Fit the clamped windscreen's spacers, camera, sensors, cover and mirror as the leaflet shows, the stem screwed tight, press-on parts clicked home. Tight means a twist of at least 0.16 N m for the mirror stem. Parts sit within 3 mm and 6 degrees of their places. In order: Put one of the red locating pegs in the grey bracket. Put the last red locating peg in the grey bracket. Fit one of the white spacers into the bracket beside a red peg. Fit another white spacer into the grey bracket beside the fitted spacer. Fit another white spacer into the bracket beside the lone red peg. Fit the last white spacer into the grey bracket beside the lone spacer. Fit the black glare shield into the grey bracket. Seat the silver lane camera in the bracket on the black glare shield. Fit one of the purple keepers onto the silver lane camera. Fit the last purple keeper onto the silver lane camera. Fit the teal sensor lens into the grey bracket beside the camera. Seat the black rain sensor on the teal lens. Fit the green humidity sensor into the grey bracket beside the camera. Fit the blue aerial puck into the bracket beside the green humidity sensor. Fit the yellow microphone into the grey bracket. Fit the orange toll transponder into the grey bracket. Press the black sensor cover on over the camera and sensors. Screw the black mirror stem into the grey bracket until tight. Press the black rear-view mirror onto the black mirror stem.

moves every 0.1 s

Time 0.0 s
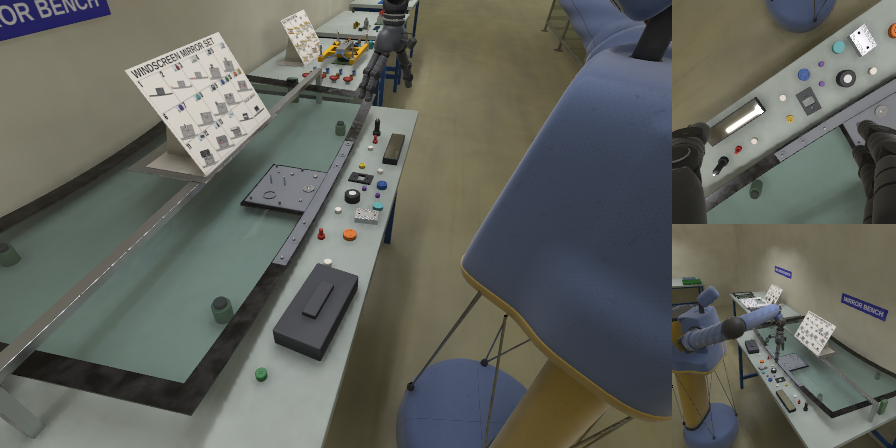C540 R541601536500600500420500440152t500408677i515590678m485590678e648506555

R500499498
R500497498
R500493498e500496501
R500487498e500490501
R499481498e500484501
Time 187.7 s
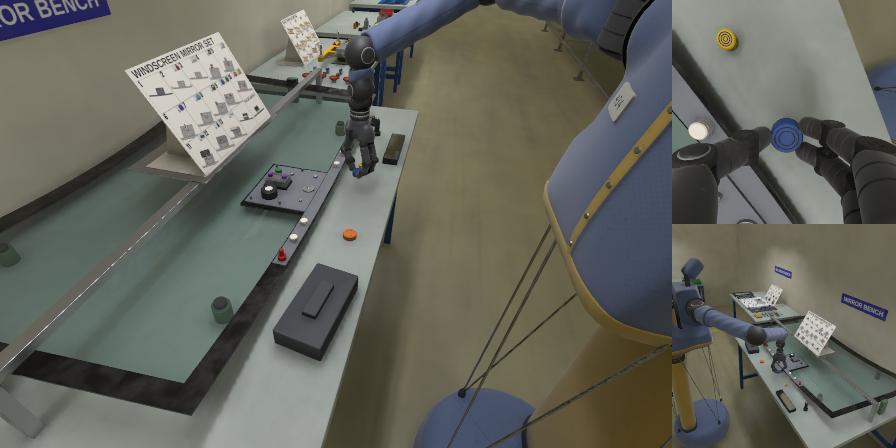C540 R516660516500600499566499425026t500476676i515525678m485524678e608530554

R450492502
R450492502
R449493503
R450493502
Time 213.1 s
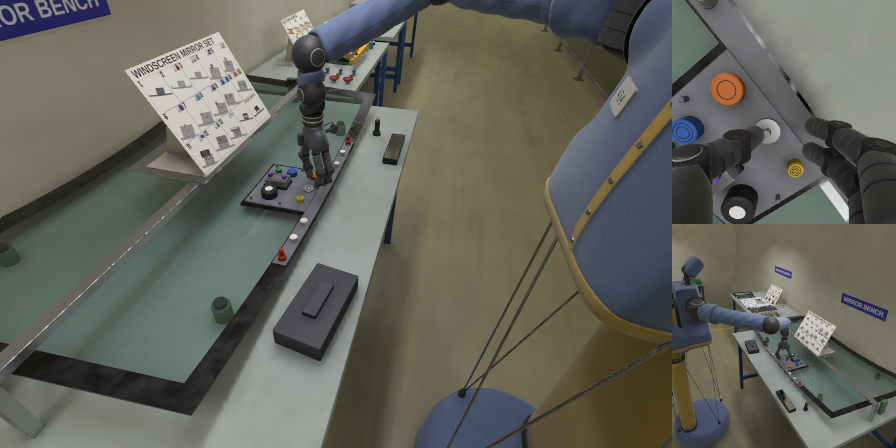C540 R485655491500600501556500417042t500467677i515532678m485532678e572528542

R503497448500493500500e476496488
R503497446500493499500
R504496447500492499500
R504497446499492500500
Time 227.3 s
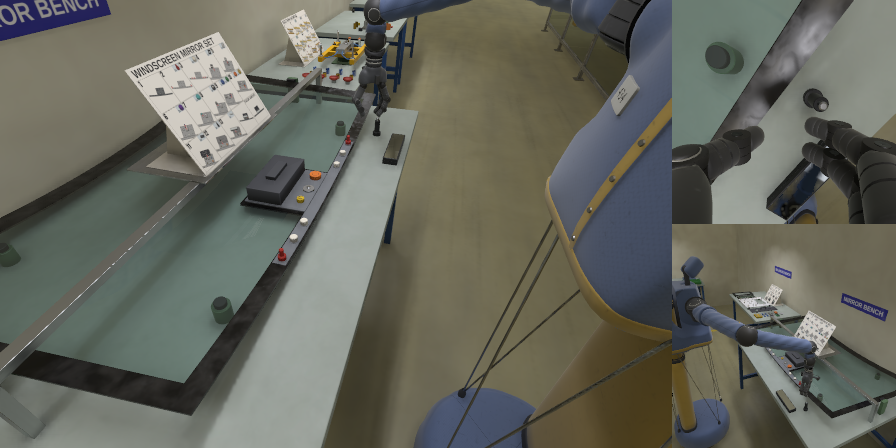C540 R538648608500600501595500532042t500467676i515532678m485531678e628524556

R528505532501495500500
R520506522501496500500
R510505510
R504502503
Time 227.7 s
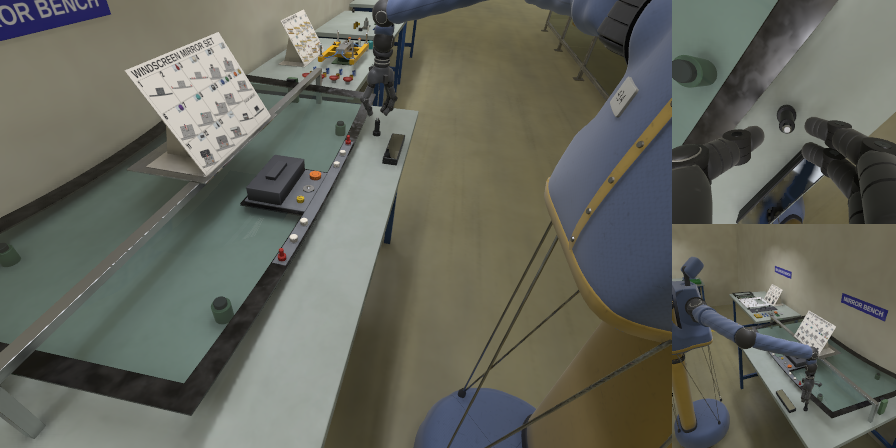C540 R546651616500600501593500536042t500467676i515532678m485531678e631526556

hold
hold
R501498498
R501498498500499500500
R501499498t500503500i500496500m500496500
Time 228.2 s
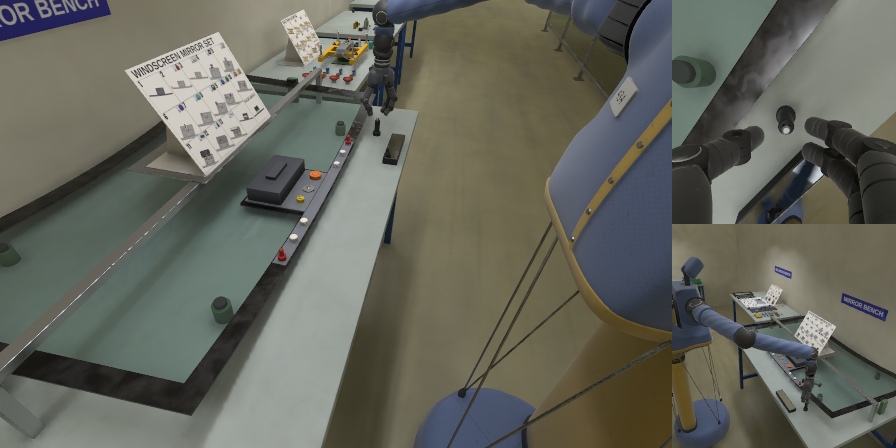C540 R546651617500600502593500537042t500467676i515532678m485531678e631526556

R500506498499500499500t500504500i500495500m500495500
R499514498499500498500
R499519498m500499500e479510499
R501519499t500508498i500494498m500494498e486511499
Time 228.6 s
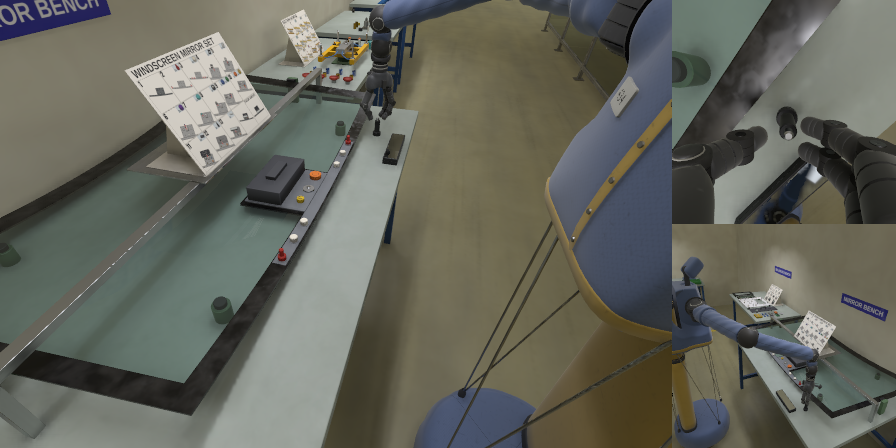C540 R545656616502600500593498537034t500471676i515527678m485527678e626528556

R502518499t500502500i500498500m500498500e488510500
R501515499t500506499i500495499m500494499
R501508498t500497501i500503501m500502501
R501501498t500497501m500503501
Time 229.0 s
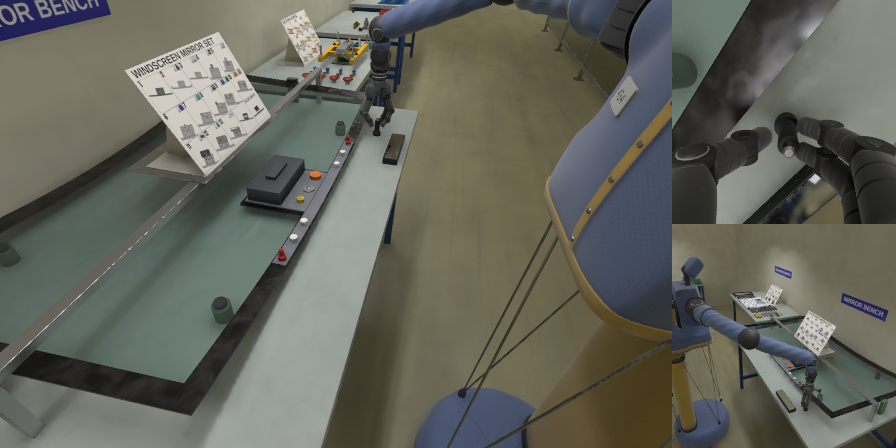C540 R545663617502600500593498537025t500476675i515523677m485523677e624530556

hold
hold
hold
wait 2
R501497498
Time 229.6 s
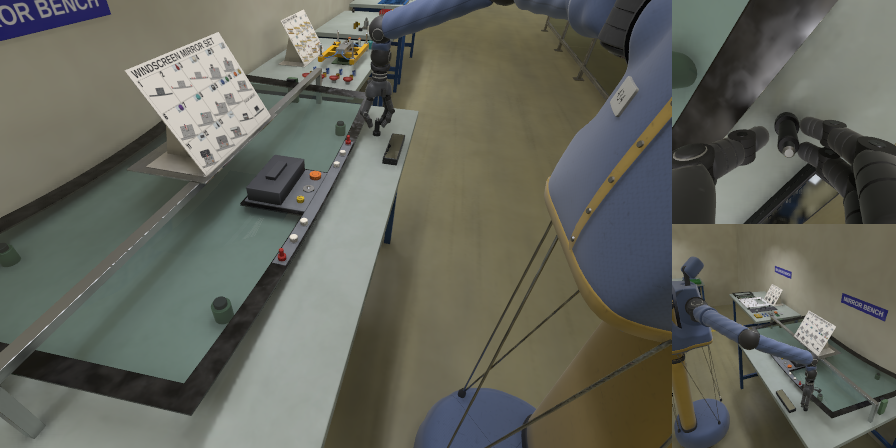C540 R545664616502600500593498537031t500472676i515526678m485526678e624530556

hold
hold
hold
Rt500504500i500495500m500495500
hold
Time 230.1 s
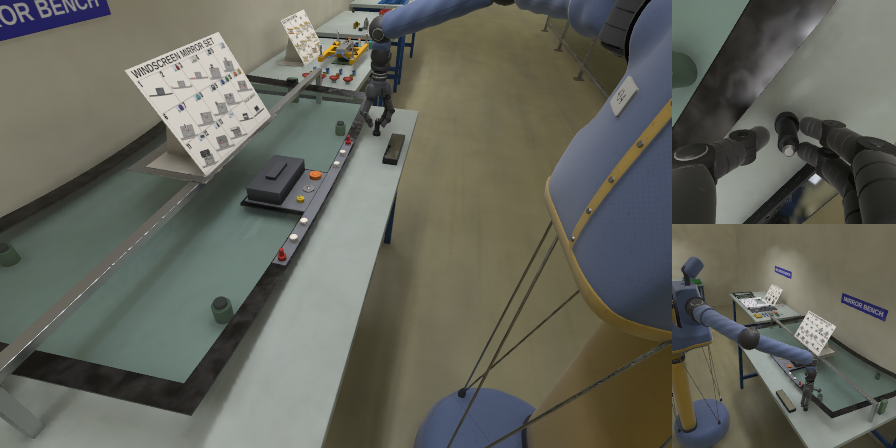C540 R545663616502600500593498537028t500474676i515524678m485524678e625530556

Rt500504500i500495500m500495500
Rt500504500i500495500m500495500
Rt500504500i500495500m500495500
Rt500504500i500495500m500495500
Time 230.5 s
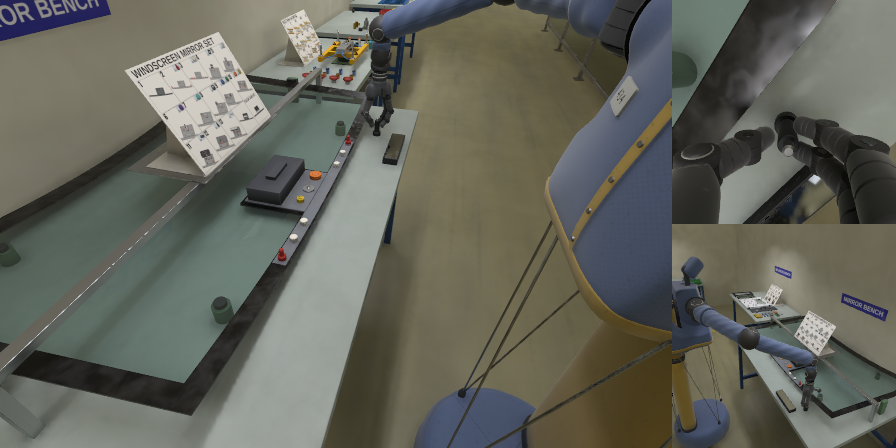C540 R545663616502600500593498537017t500479676i515518678m485518678e625530556

Rt500504500i500495500m500495500
Rt500504500i500495500m500495500
Rt500499500i500495500m500499500
Rt500503499i500498499m500497499
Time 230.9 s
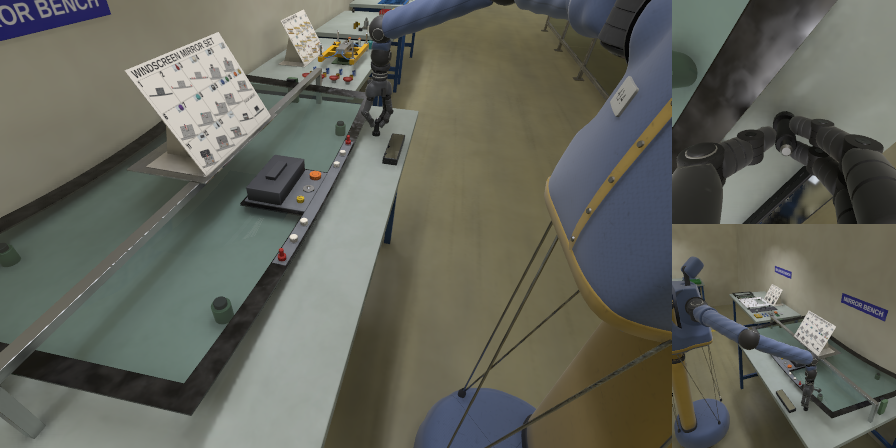C540 R545663616502600500593498537012t500480677i515515679m485516679e625530556

Rt500508497i500495497m500494497
Rt500512496i500494497m500492497
Rt500509497i500495498m500494498
Ri500494498m500493498
hold
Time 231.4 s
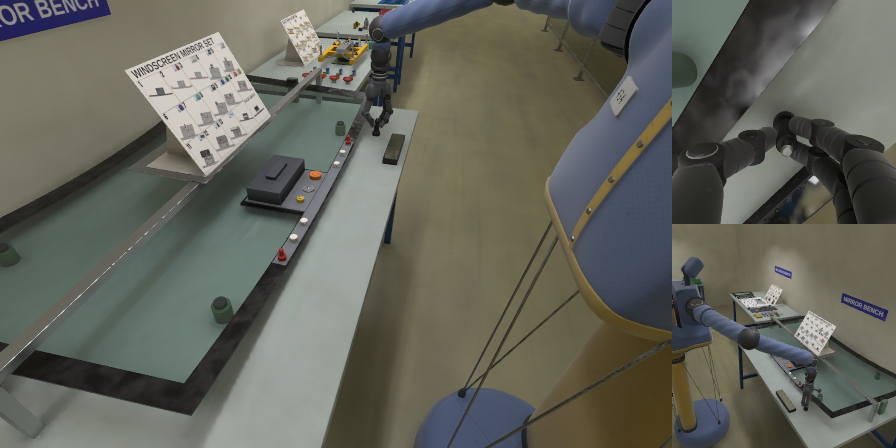C540 R545663616502600500593498537010t500482676i515515678m485515678e625530556

Rt500509497i500493498m500492497
hold
R501492498t500509496i500493497
R501482498499499500500t500510496
R499470496499496500500m500492497
